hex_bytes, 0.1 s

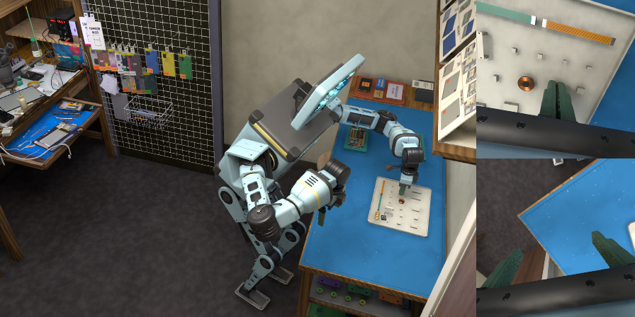R 338 1272 1188, 0 100 0, 61 0 79, 110. L 726 1451 1485, 0 100 0, 35 0 94, 3. Base. Camera 2329, 0 65 76, 100 0 0

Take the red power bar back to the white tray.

800800800800800800000800800800800800800D95800800800
